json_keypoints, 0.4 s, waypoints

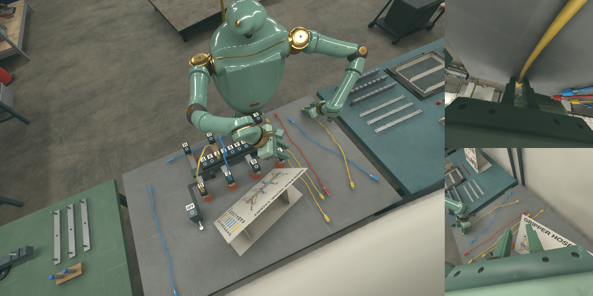R 625 -34 381, 21 67 -71, 95 -30 0, 30. L 229 289 16, -64 -29 -71, 42 -91 0, 15. Base. Camera 946 -250 1087, -50 0 -87, 23 97 -13
{"right": {"points": [599.5, -114.5, 465.6, 601.6, -26.2, 380.7, 648.9, -41.4, 380.6]}, "left": {"points": [305.9, 324.0, 100.4, 236.0, 272.9, 15.5, 221.5, 304.5, 15.6]}, "base": [0.0, 0.0, 0.000]}

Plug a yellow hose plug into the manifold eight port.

{"right": {"points": [606.1, -100.9, 445.6, 592.2, -28.2, 348.0, 641.3, -35.8, 348.0]}, "left": {"points": [277.6, 303.9, 121.1, 201.2, 266.0, 36.1, 194.3, 285.2, 36.1]}, "base": [0.0, -0.1, 0.000]}
